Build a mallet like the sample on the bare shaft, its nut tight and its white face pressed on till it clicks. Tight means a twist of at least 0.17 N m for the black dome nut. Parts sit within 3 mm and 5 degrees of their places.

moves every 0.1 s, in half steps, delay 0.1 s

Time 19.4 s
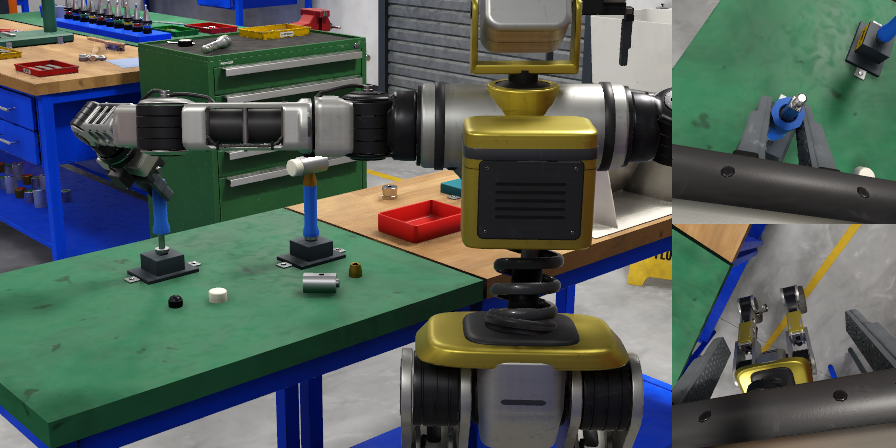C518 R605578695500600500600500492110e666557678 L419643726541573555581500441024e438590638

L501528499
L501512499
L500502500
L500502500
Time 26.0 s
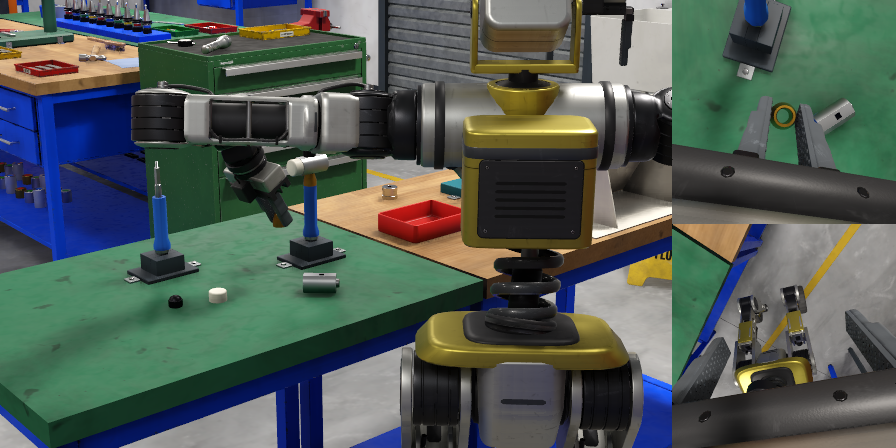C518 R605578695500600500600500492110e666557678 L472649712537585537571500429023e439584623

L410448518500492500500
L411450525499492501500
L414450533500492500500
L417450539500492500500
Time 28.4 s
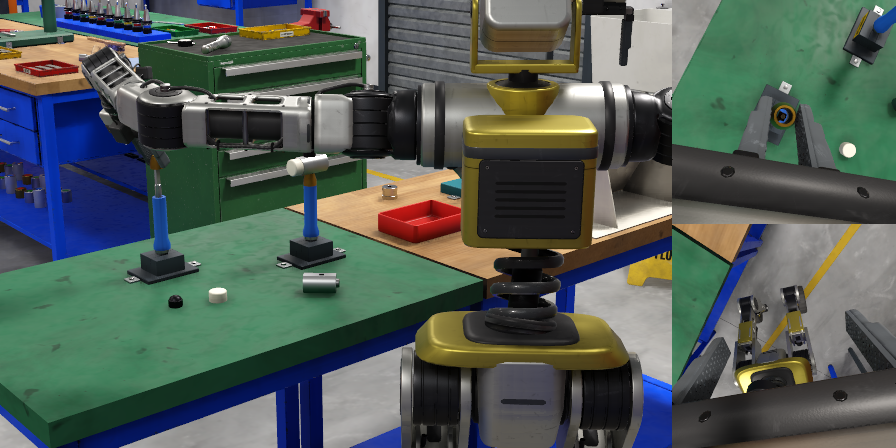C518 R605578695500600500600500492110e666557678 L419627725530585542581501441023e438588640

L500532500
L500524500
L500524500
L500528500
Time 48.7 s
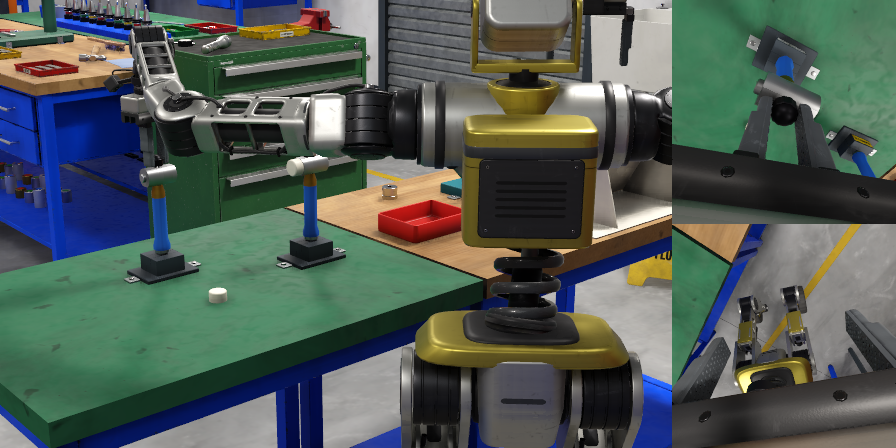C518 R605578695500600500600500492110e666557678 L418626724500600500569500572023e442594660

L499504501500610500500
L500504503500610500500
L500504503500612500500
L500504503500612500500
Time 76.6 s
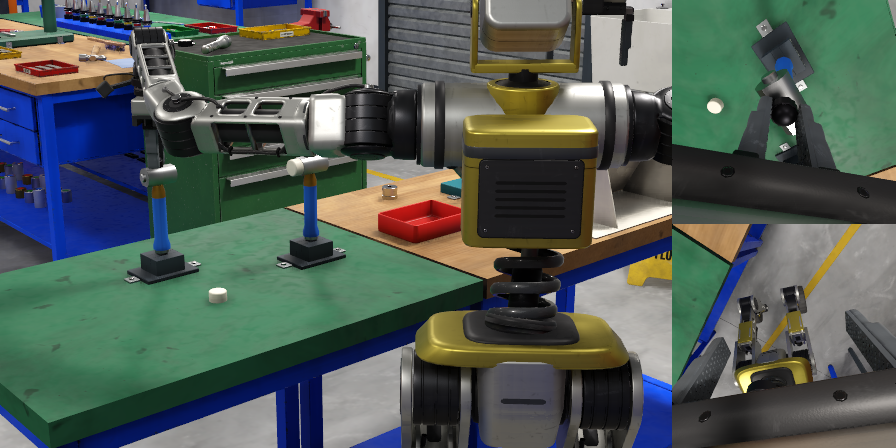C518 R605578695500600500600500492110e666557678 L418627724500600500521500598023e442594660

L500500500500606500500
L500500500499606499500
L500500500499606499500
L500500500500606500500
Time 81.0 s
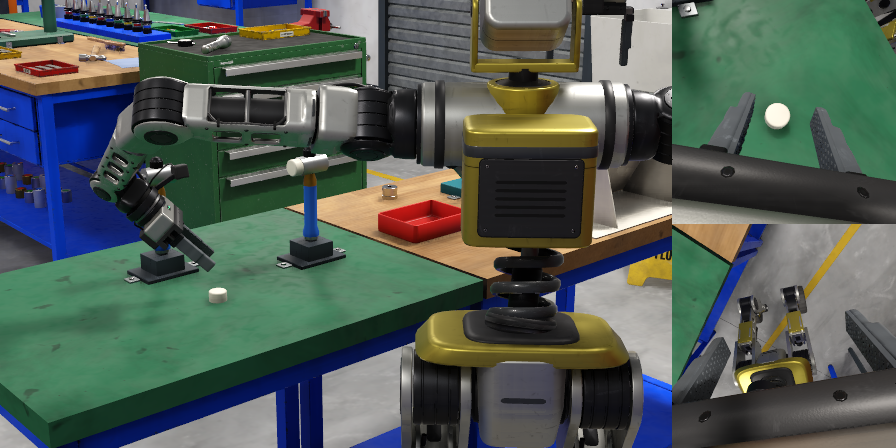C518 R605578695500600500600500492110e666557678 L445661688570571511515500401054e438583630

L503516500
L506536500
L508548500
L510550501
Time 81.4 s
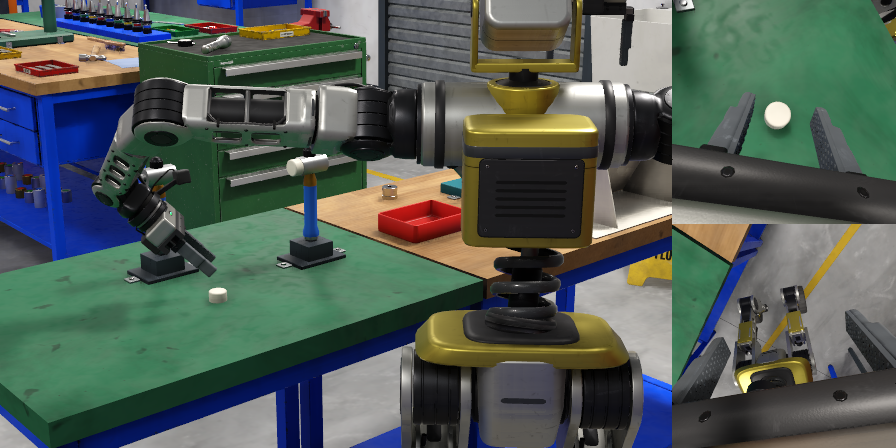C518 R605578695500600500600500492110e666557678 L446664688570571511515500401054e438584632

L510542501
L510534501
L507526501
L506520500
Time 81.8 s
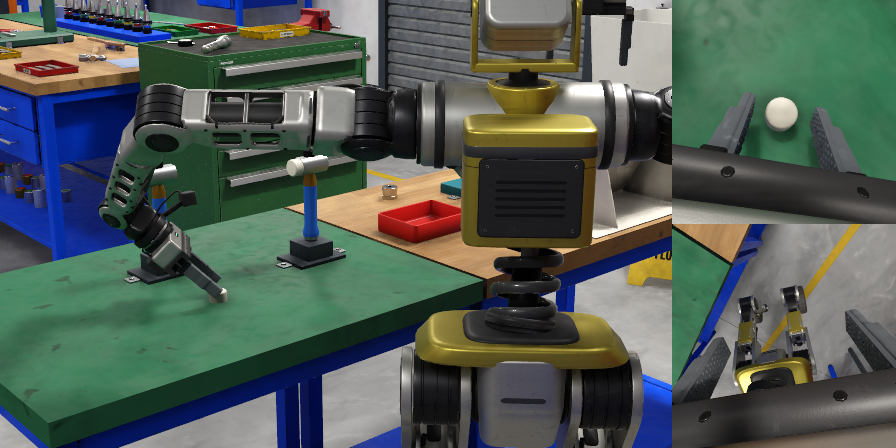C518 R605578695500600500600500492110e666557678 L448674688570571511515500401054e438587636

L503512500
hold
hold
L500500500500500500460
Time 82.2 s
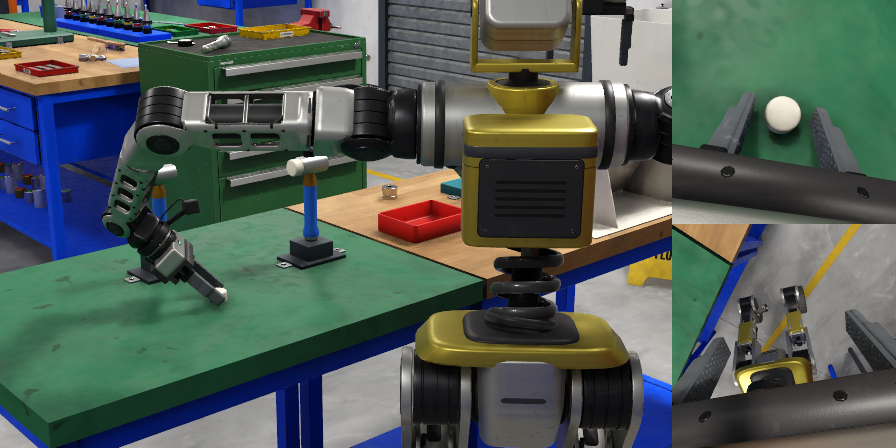C518 R605578695500600500600500492110e666557678 L448677688570571511515500401054e438588638

L500500500500500500460
L500500500500500500460
L500500500500500500490
L500500500500500500490
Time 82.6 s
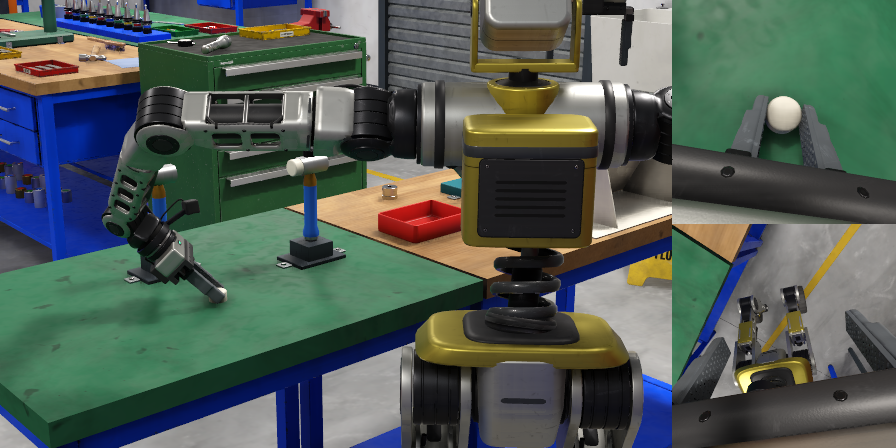C518 R605578695500600500600500492110e666557678 L448677688569571511515500401030e438588638

L500500500500500500490
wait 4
L499476501500496500500
L494454503499490499500
L487450507497476500500
L480460514494460500500
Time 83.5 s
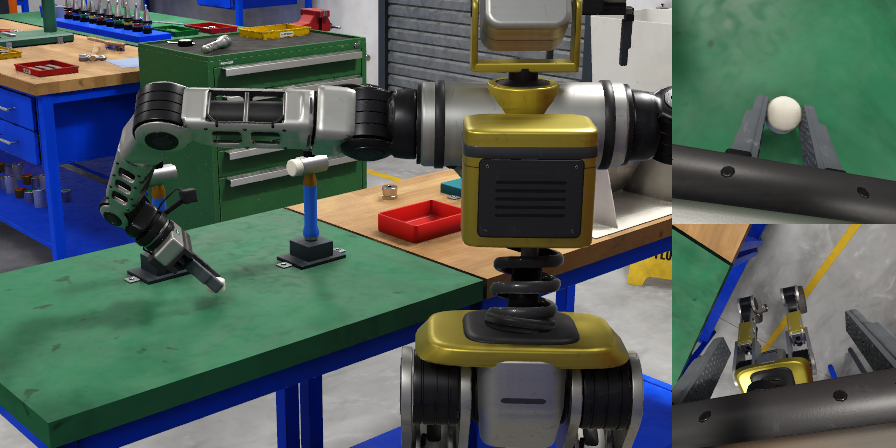C518 R605578695500600500600500492110e666557678 L448670689569571514521499402030e438586635

L473466519493446496500
L468468522494438492500e508478455
L466468523496434487500e508484455
L466468523497434480500
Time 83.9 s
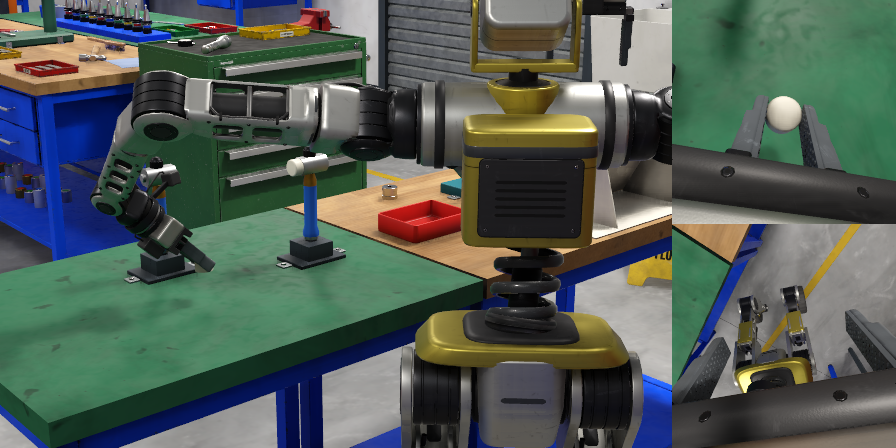C518 R605578695500600500600500492110e666557678 L441663693561570538559493419030e439580626

L465466522500434475500
L463466523501438470500
L465464522504442465500
L465464522507444462500
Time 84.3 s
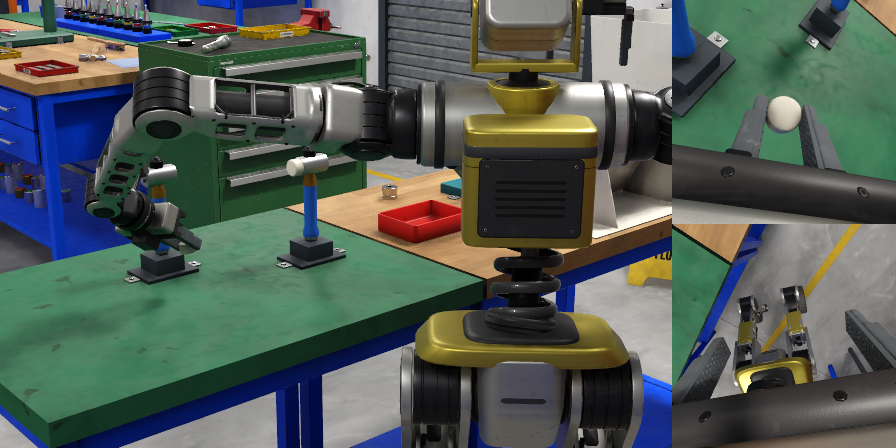C518 R605578695500600500600500492110e666557678 L434655698549559565587478455030e441578618

L463464520509446456500
L465462519512452453500
L465462519515456450500
L465462519516460446500
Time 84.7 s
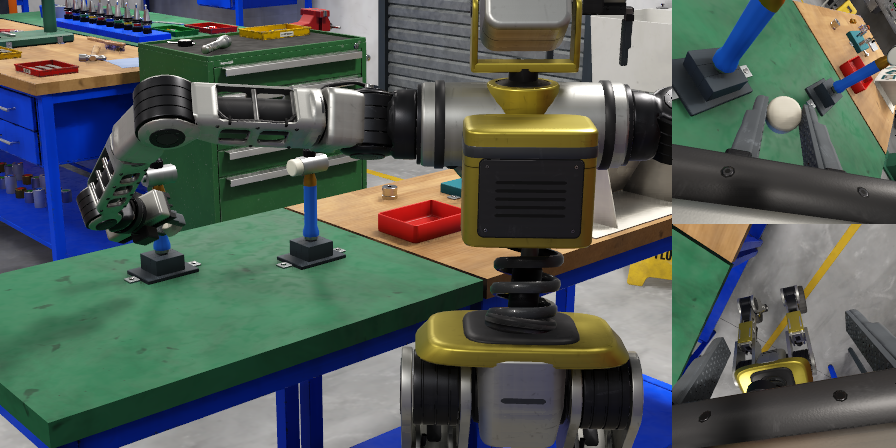C518 R605578695500600500600500492110e666557678 L426647702536538585585450487030e442580613

L465462516519466443500
L465460516521470442500
L465460516522476440500
L466462514523482439500
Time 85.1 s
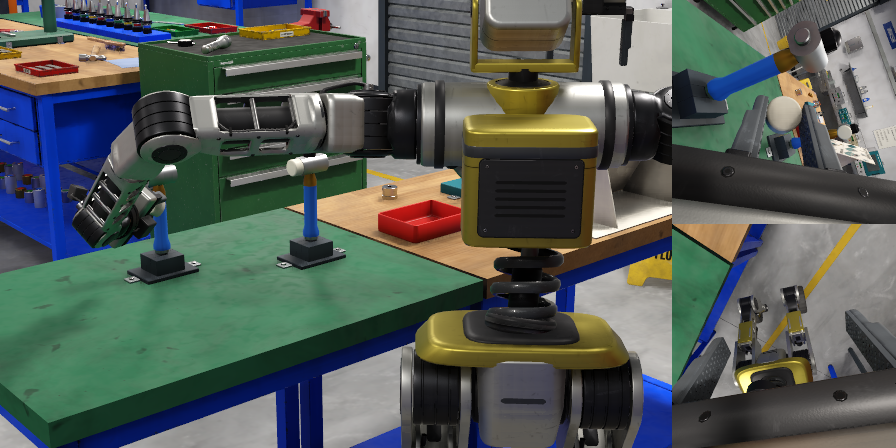C518 R605578695500600500600500492110e666557678 L418639705523511597558419495030e442585611

L469466512524488445500
L475470509522492452500
L482476507518494464500
L487484504513498476500
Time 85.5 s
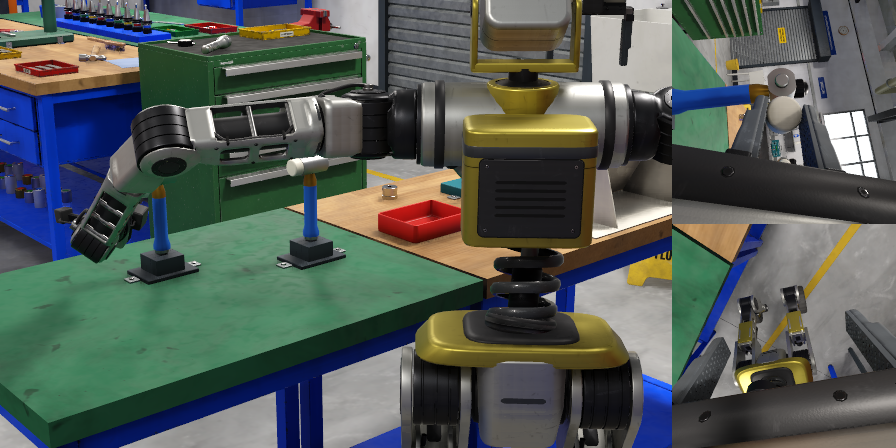C518 R605578695500600500600500492110e666557678 L412632708515487598523404483030e441590615

L494492503506500489500
hold
hold
L500500500500500500500
L499500501
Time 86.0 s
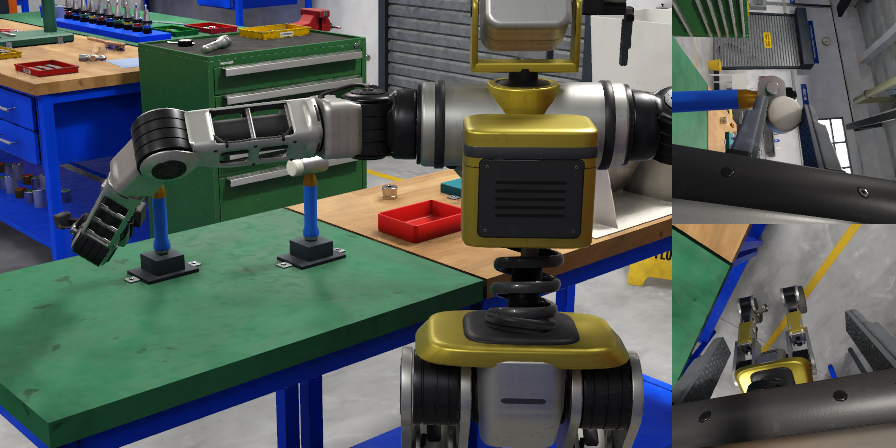C518 R605578695500600500600500492110e666557678 L411630708513482597516403480030e440592616

L493502518
L488504538
L485504547500498500500
L486504540
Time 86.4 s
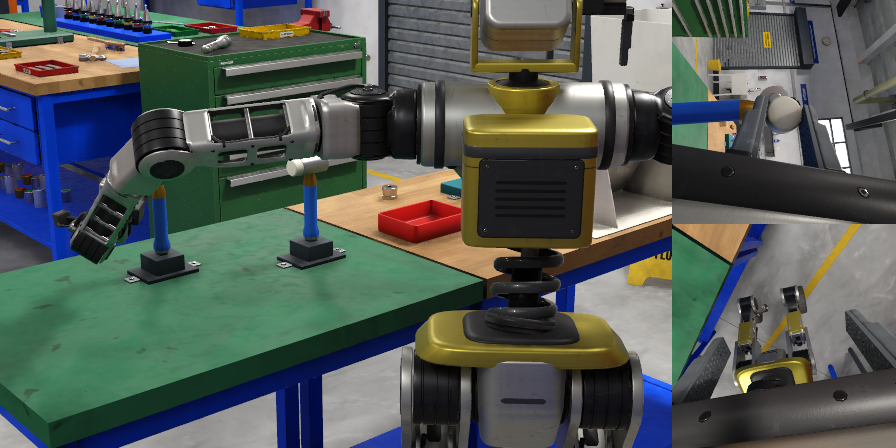C518 R605578695500600500600500492110e666557678 L409631714513481597516403479030e439593620

L497502528
L510500518e501506499
L514498511497498503500e501502487
L516498510496498504500e501498487
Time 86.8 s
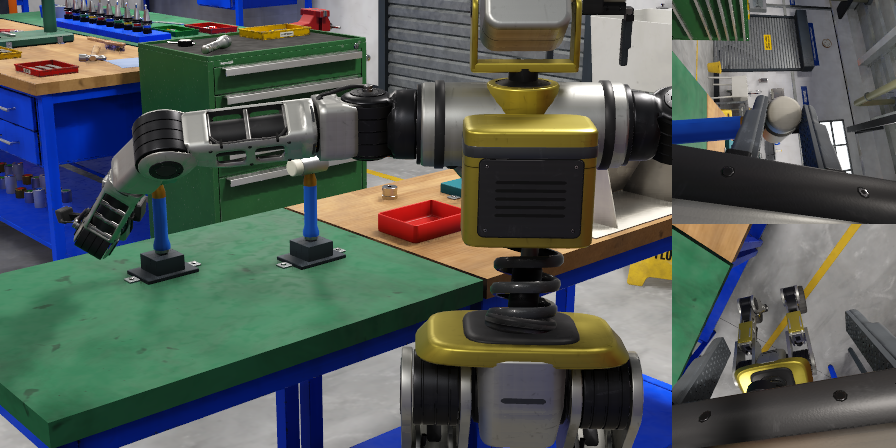C518 R605578695500600500600500492110e666557678 L409631719512482598516403480030e439594625

L517500511497498503500
L514500511
L511500508499500501500
hold
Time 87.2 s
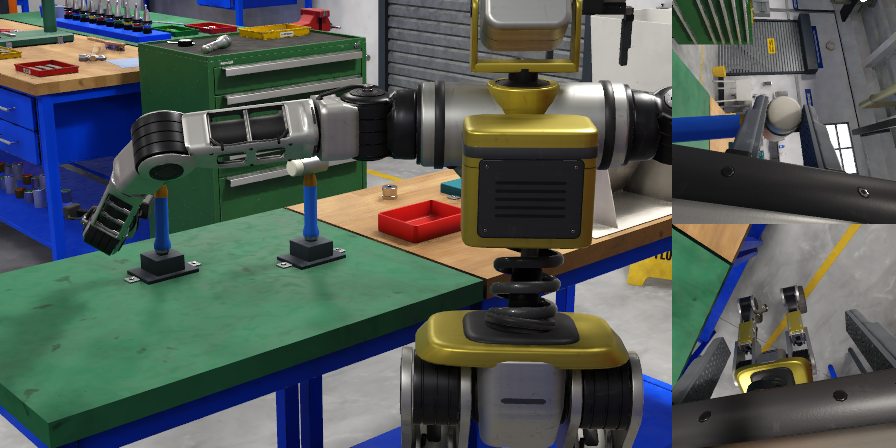C518 R605578695500600500600500492110e666557679 L411631720510484598518403482030e439594623

hold
hold
L500502503501502499500
L493504496504502496500
L487504490506502494500
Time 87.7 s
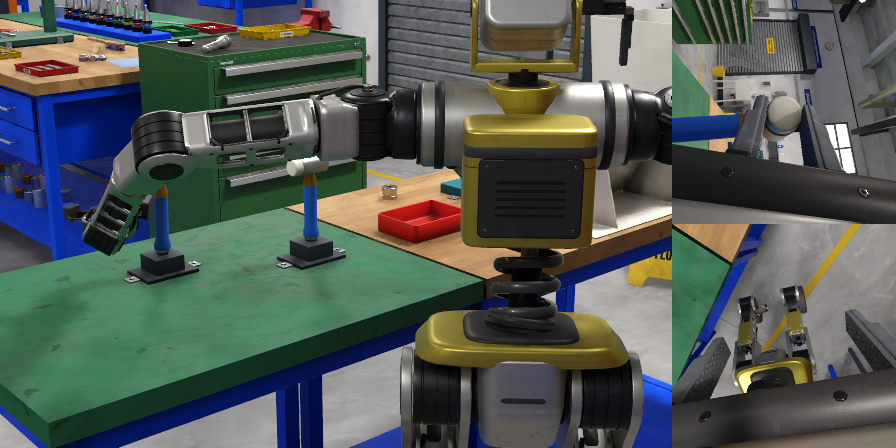C518 R605578695500600500600500492110e666557678 L411631720510483598518403481030e439594623

L484504487506500491500
L489502492
L494502497500500500500
hold
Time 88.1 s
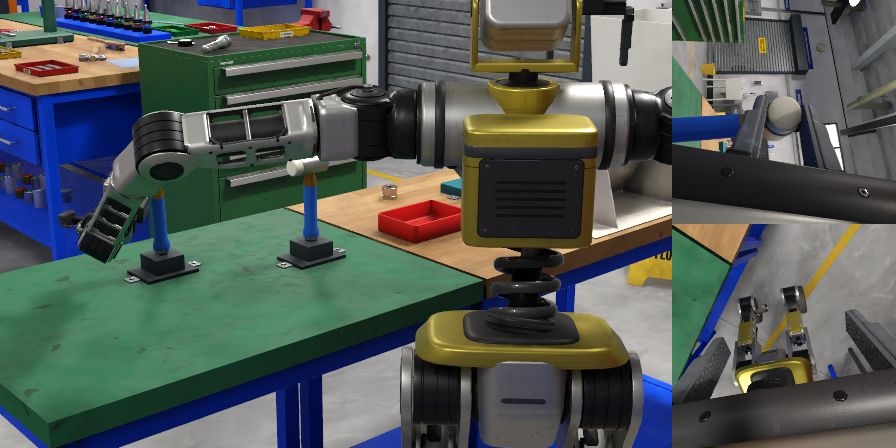C518 R605578695500600500600500492110e666557678 L409631719510479597514403478030e439595625

hold
L501500501497500503500
L507498507494500506516
hold
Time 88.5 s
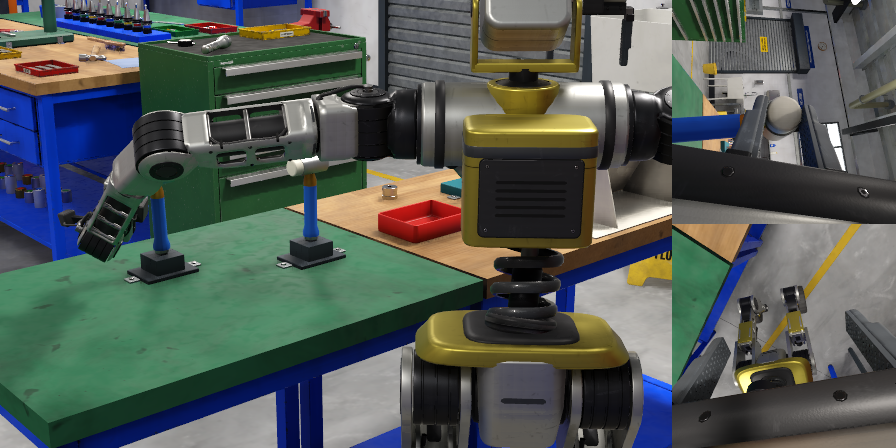C518 R605578695500600500600500492110e666557678 L409631719511480597515403479033e439595625

hold
hold
L499500499
L487500487
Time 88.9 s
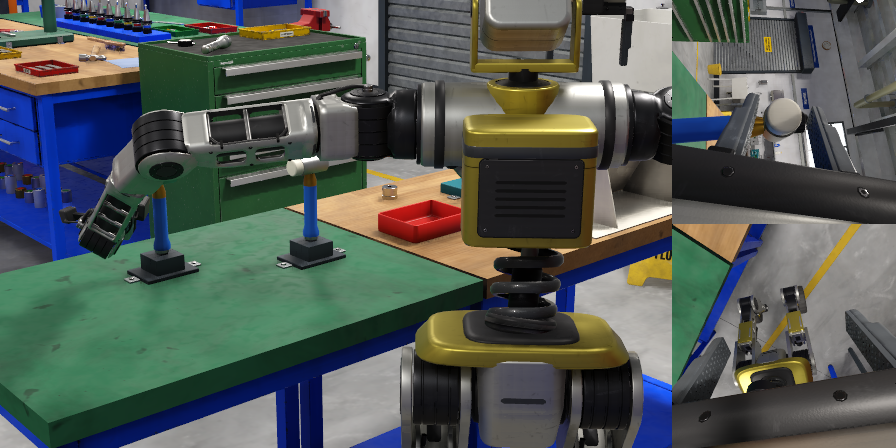C518 R605578695500600500600500492110e666557678 L410631720511482598516403480046e439594624

L473498471
L466496449
L464490434
L470486428
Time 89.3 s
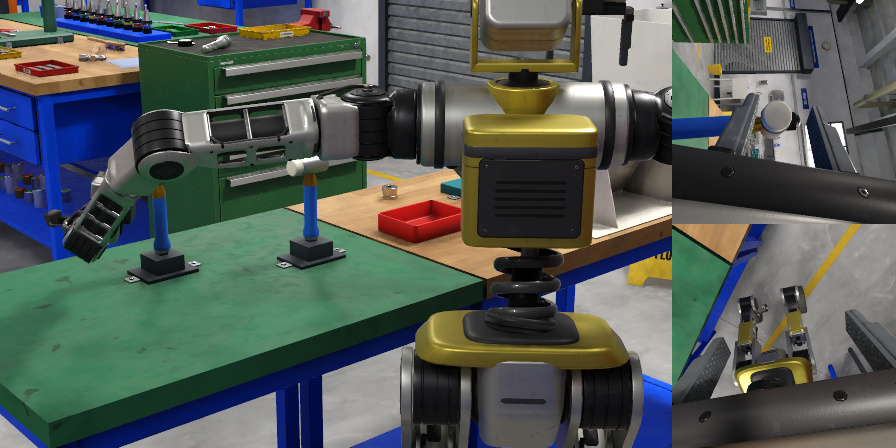C518 R605578695500600500600500492110e666557678 L404631712511482598516403480046e439594622

L478486434
L485488449
L490492468
L494496483
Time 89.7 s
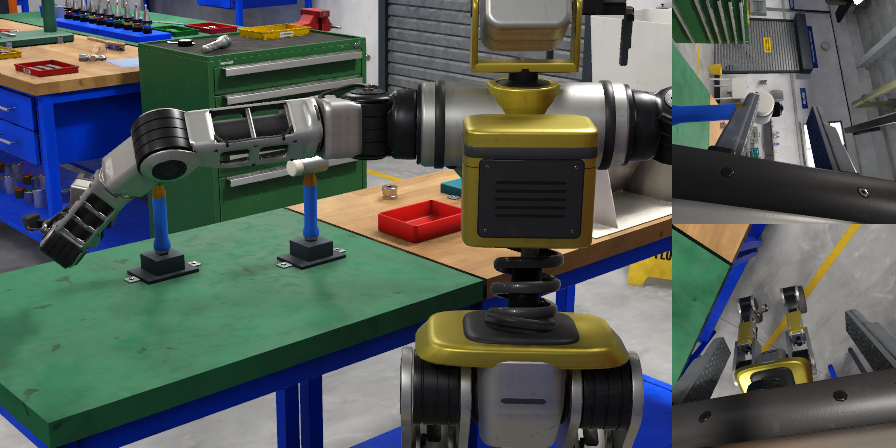C518 R605578695500600500600500492110e666557678 L400628699511482598516403480046e440592616

hold
hold
hold
hold
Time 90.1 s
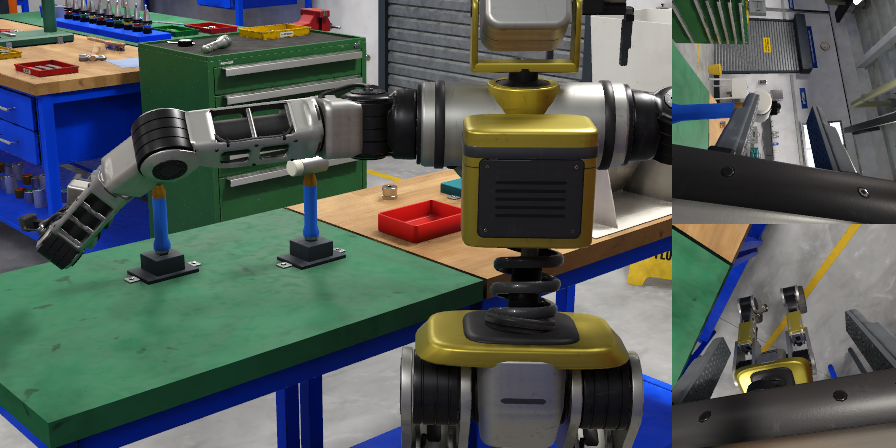C518 R605578695500600500600500492110e666557678 L399627697511482598516403480046e441592615

hold
hold
hold
hold
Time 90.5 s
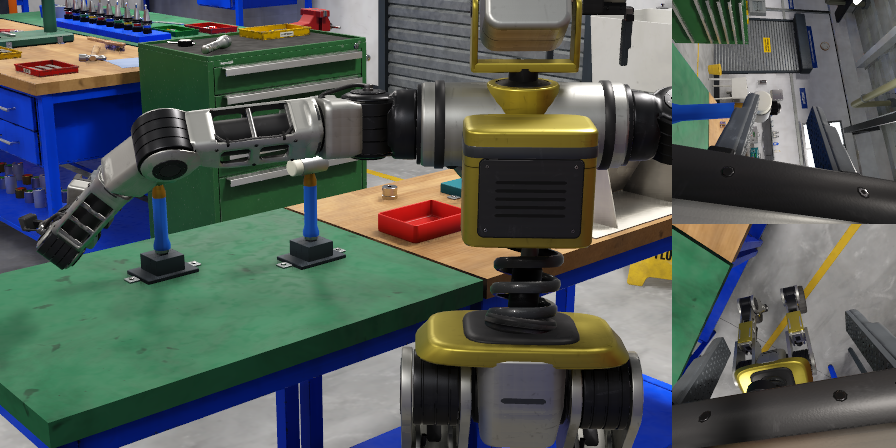C518 R605578695500600500600500492110e666557678 L399627697511482598516403480046e441592615

hold
hold
hold
hold
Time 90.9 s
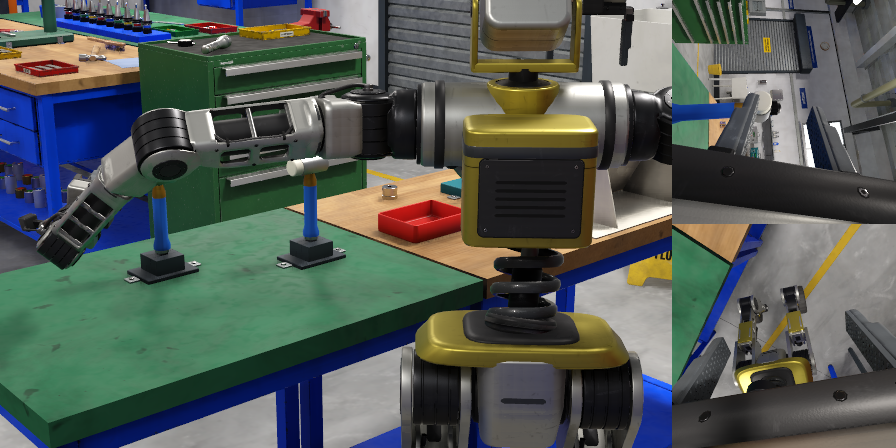C518 R605578695500600500600500492110e666557678 L399627697511482598516403480046e441592615

done
